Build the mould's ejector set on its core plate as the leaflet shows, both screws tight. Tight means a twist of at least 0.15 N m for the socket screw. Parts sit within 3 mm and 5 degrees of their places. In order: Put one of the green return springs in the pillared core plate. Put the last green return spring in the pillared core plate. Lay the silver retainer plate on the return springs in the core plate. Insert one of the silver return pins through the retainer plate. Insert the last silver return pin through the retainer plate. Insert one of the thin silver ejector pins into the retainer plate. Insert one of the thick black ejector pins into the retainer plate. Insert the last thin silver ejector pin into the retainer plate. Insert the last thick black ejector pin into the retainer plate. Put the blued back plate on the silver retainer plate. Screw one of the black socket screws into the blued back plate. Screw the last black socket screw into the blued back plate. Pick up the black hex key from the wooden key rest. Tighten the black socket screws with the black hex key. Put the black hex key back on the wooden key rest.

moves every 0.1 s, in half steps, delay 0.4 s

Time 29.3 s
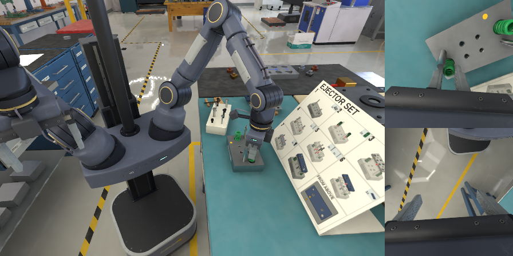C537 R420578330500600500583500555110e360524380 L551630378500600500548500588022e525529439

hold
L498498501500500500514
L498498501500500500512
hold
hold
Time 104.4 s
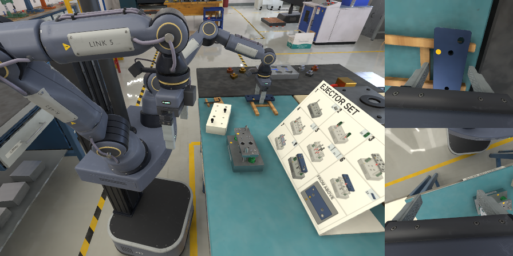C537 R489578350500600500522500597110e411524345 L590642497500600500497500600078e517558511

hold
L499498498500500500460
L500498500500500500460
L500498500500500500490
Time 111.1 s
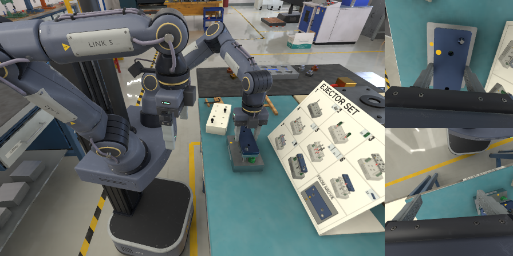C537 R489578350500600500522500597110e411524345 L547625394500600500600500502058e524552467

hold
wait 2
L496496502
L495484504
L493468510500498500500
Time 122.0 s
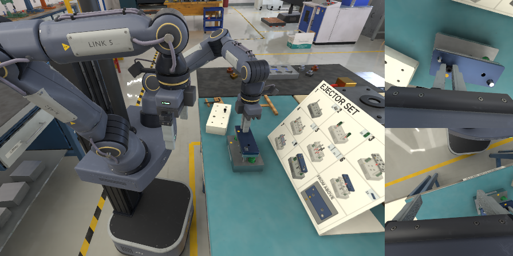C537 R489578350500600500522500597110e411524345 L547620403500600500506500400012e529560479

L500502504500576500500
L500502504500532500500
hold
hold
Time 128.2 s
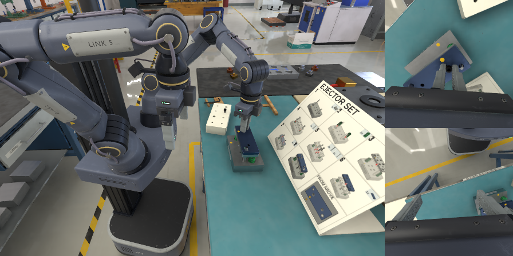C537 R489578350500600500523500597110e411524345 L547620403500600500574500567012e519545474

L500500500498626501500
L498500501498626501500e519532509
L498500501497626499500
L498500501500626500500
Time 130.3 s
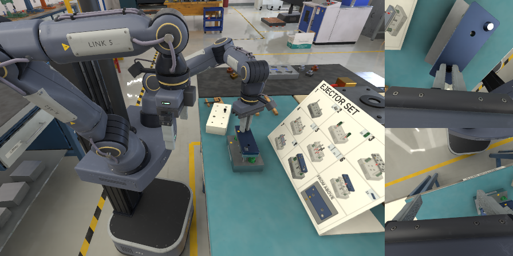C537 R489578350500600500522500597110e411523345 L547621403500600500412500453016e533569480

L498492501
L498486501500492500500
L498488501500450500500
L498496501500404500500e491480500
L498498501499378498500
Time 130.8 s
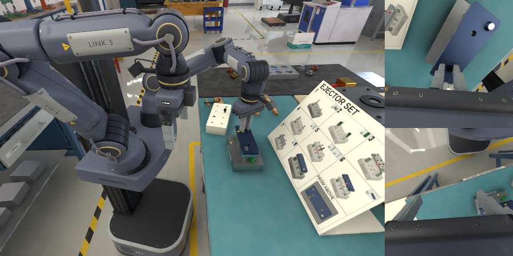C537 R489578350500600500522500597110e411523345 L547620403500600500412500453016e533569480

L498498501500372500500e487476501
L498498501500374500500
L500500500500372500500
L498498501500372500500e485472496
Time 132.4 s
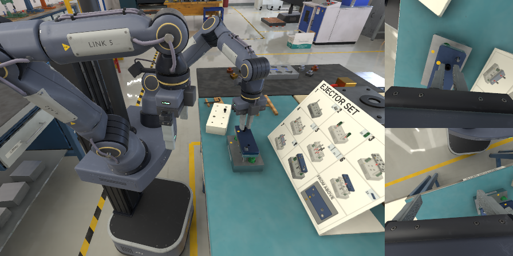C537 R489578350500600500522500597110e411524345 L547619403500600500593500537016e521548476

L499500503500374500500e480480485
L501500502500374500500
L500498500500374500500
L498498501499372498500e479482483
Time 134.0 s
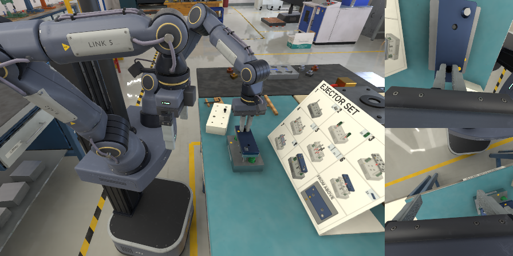C537 R489578350500600500523500597110e411524345 L547621403499600500400499495011e508535465

L501500502500624500500e524518520
L501500502500626500500
L501500502499630498500
L501500502499628498500e523522520
L501500502500630500500
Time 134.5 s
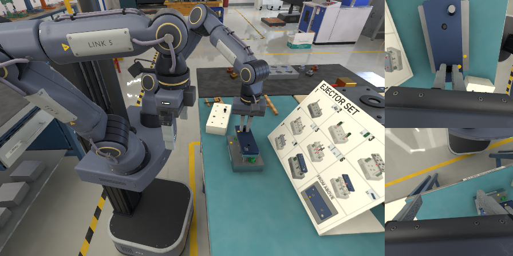C537 R489578350500600500522500597110e411524345 L547621403500600500404500528011e510536466

L501500502500628500500
L501500502500628500500e524526518
L501498502500628500500
L503498501500630500500
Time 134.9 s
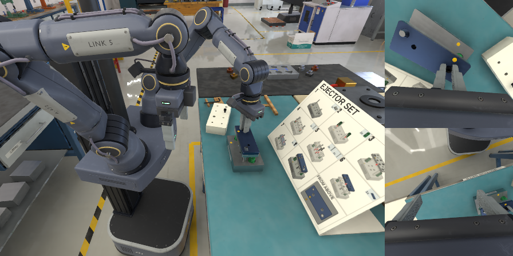C537 R489578350500600500523500597110e411523345 L547621403500600500461500592011e514540470

L503498501499630498500e522528514
L503498501497626499500
L503498501497628499500
L500498500499632498500e521530512
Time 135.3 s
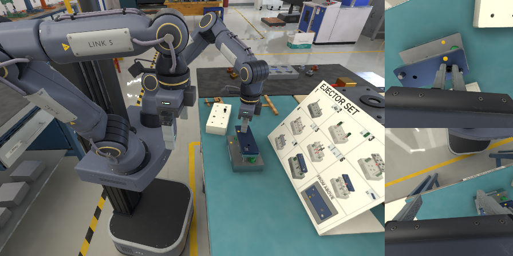C537 R489578350500600500522500597110e411524345 L547621403500600500547500588011e519545474

L500498500499628498500
L500498500500628500500
L500500500500626500500e520532506
L500500500500628500500
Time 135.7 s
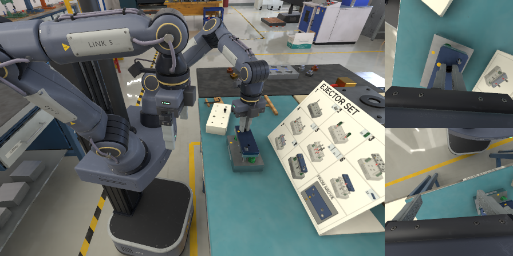C537 R489578350500600500522500597110e411524345 L547621403500600500598500517011e523550477

L498500501500626500500
L498500501500626500500e516532506
L499500503500626500500
L499500503500628500500e517534503
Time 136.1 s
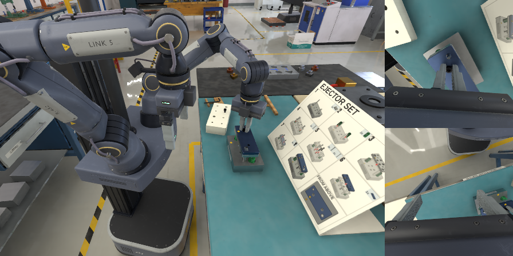C537 R489578350500600500522500597110e411524345 L547621403500600500574500433011e527556478

L499500503500626500500
L499500503500624500500e513530500
L499500503500620500500
L500500504500578500500
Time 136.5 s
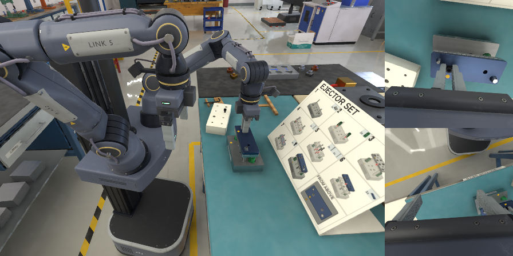C537 R489578350500600500523500597110e411524345 L547621403500600500494500400011e530562479

L500500504500532500500
hold
hold
L500500504500498500514
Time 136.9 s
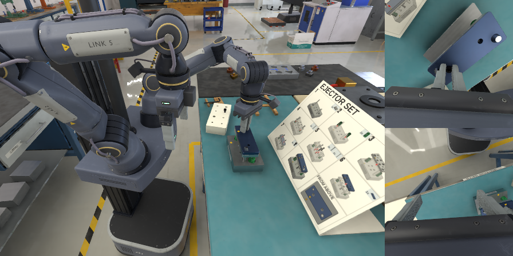C537 R489578350500600500523500597110e411524345 L547621403500600500419500441011e532568480

L500500504500498500505
hold
hold
hold
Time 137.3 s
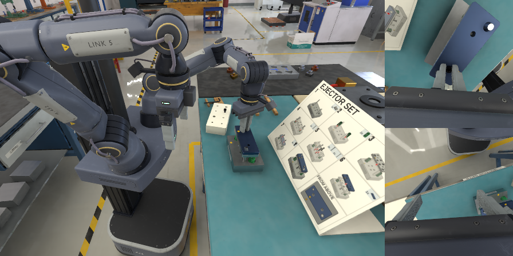C537 R489578350500600500523500597110e411524345 L547621403500600500412500453011e533568480

L496498502
L496496502
L496490502
L498482501500492500500
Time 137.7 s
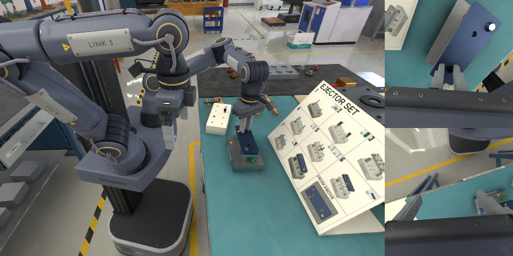C537 R489578350500600500522500597110e411524345 L547621403500600500412500453017e533569480

L498484501500450500500e496488495
L498494501500404500500e493482494
L498500501500380500500
L498498501500374500500e488472497
L498498501500374500500
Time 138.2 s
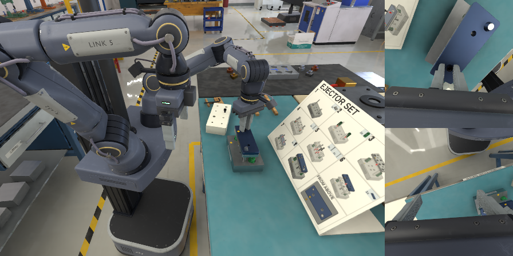C537 R489578350500600500522500597110e411524345 L547619403500600500413500451016e532568480

L498498501500372500500e487474495
L496498502500374500500
L496498502500372500500
L498498501500376500500e484474494
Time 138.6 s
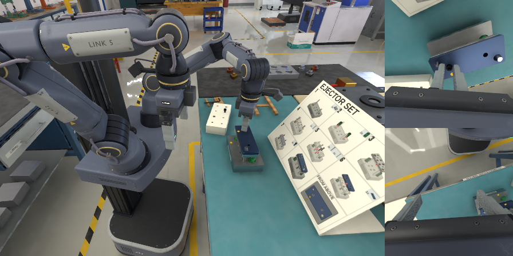C537 R489578350500600500522500597110e411524345 L547619403500600500471500404016e530563480

L498498501500374500500
L498498501500374500500
L498498501500372500500e482472490
L498498501500376500500
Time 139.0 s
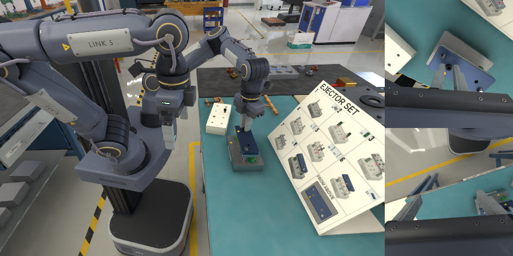C537 R489578350500600500523500597110e411524345 L547619403500600500557500418016e527556479

L499498503500372500500
L499498503500372500500e482476490
L498498501500374500500
L498500501500374500500
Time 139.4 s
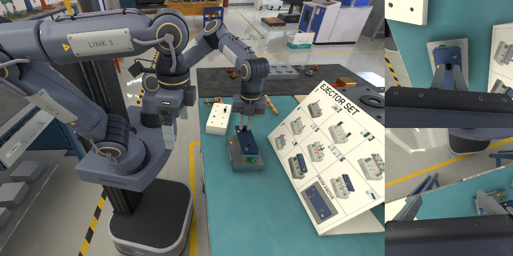C537 R489578350500600500522500597110e411524345 L547619403500600500600500493016e523551477

L498498501500372500500e480478485
L498498501500374500500
L497498499499374498500
L498498501499374498500e480480485
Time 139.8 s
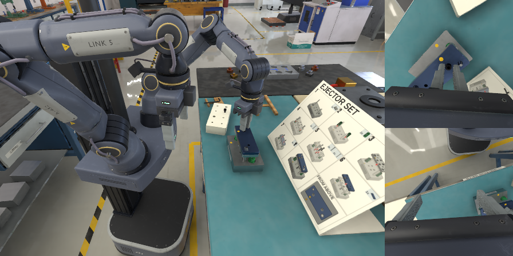C537 R489578350500600500522500597110e411524345 L547619403500600500568500574016e519545475

L498498501500376500500
L501498502500374500500
L500496500500374500500
L498498501499374498500e480484485
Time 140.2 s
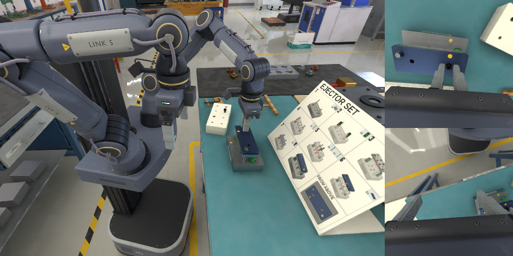C537 R489578350500600500523500597110e411524345 L547619403500600500483500599016e514540471

L498500501499382498500
L499508503500424500500
L499514503500470500484
L499512503
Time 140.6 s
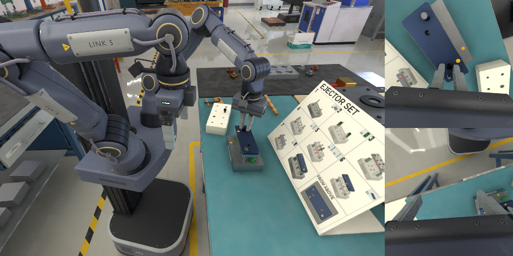C537 R489578350500600500522500597110e411524345 L547619403500600501413499549016e510536467

hold
hold
hold
hold
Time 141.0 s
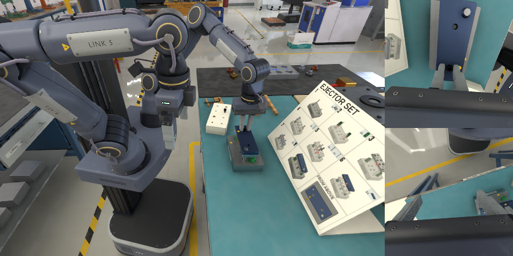C537 R489578350500600500522500597110e411524345 L547620403500600500400500494016e508535465

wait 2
L501500502500550500500
L501500502500600500500
L501500502500624500500e525520521
L503500501500628500500
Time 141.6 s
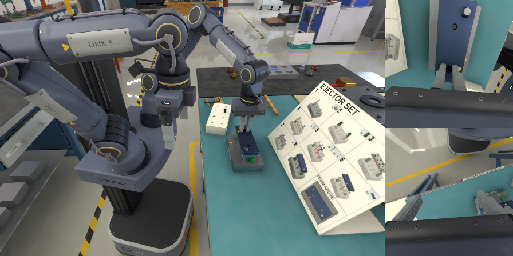C537 R489578350500600500523500597110e411524345 L547621403500600500400500495012e508535465

L503500501500628500500
L503500501500628500500
L503502503499628498500e525524521
L503502503499626498500
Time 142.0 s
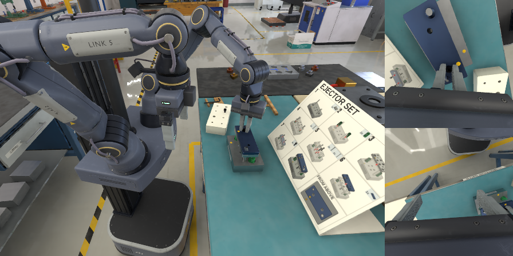C537 R489578350500600500522500597110e411524345 L547621403500600500418500557012e511537467

L503502501500628500500
L503502501500628500500
L503502501500628500500e525530517
L503500501497628499500
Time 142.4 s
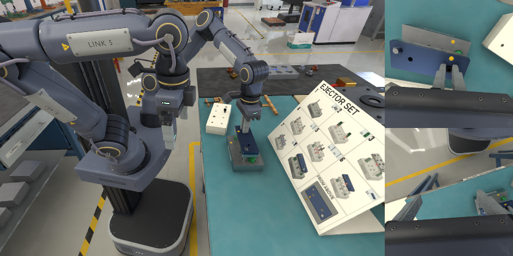C537 R489578350500600500522500597110e411524345 L547621403500600500494500600012e515541471

L503500501497628499500
L500500500499630498500e521530512
L500500500499628498500
L500500500500628500500
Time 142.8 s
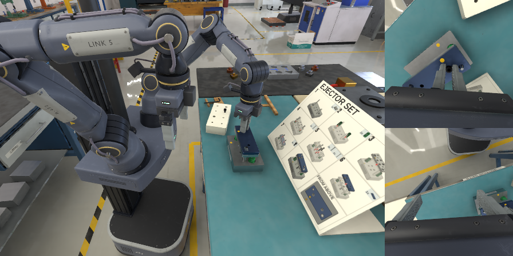C537 R489578350500600500522500597110e411524345 L547621403500600501574500568012e520546474

L500502500500628500500e521532508
L498502501500630500500
L500502500500626500500
L501502502500628500500e519536507
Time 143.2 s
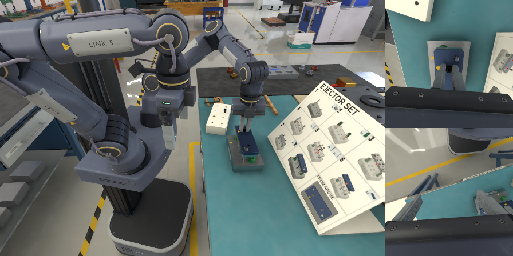C537 R489578350500600500523500597110e411524345 L547621403500600500599500484012e524552477

L499502503500626500500
L499500503500628500500
L499500503500630500500e517532503
L499500503500628500500
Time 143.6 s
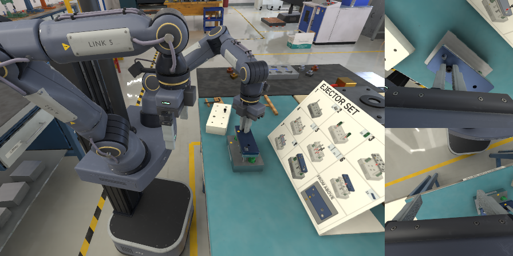C537 R489578350500600500522500597110e411523345 L547621403500600500549500413012e527557479

L499500503500624500500
L499500503500618500500e513530499
L499500503500578500500
hold
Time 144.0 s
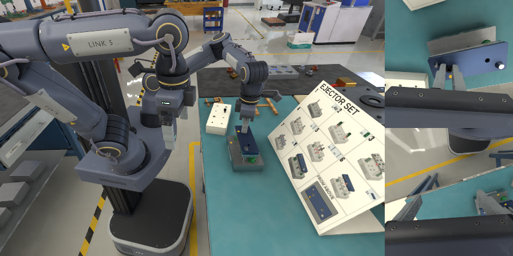C537 R489578350500600500522500597110e411524345 L547621403500600500462500408012e531564480

hold
L499500503500500500500
hold
hold
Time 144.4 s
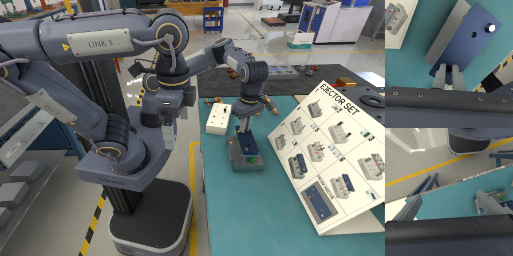C537 R489578350500600500523500597110e411524345 L547621403500600500412500452012e533569480

L499500503500498500514
L499500503500500500504
hold
L499490503
L499482503502490499500
L497482503500448500500
L496492502500404500500e490478498
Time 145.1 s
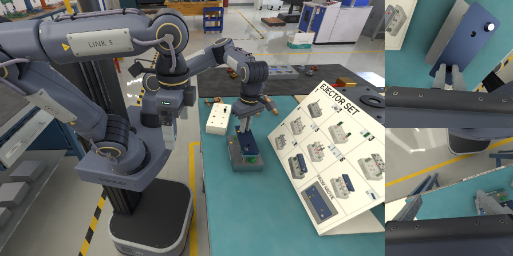C537 R489578350500600500522500597110e411524345 L547621403500600500412500453016e533569480

L498496501500380500500e490478498
L499498498500376500500
L498498501500372500500
L498498501500374500500e486474498
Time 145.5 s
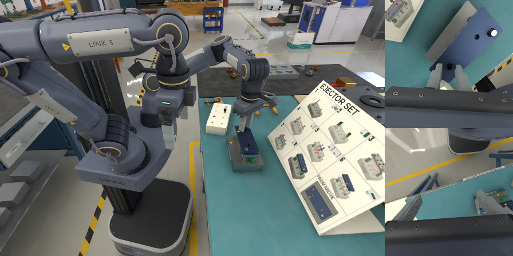C537 R489578350500600500522500597110e411524345 L547619403500600500426500433026e532567480

L498498501500376500500
L500500500500376500500
L500498500500374500500e484472494
L498498501500372500500
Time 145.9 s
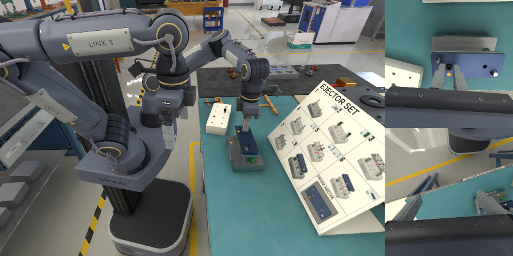C537 R489578350500600500522500597110e411524345 L547619403500600500505500400016e529561479

L498498501500372500500e483474492
L496498502500374500500
L498498501500374500500e482474490
L498498501500374500500
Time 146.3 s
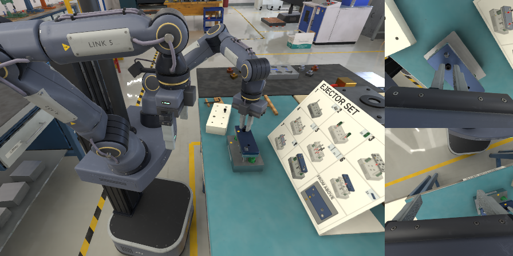C537 R489578350500600500522500597110e411524345 L547619403500600500581500441016e526555478

L499500503500372500500e482476489
L499498503500374500500
L499498503500374500500
L499498503500372500500e481478487
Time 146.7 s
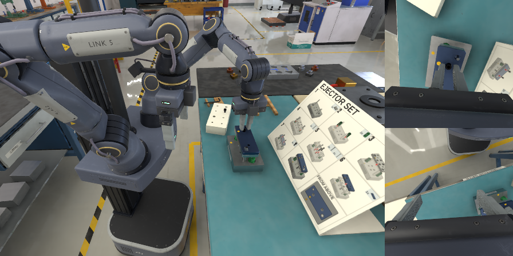C537 R489578350500600500522500597110e411524345 L547619403500600500596500526016e522549476

L496498502500374500500
L496498502500376500500
L498498501500374500500e480480485
L498500501500372500500
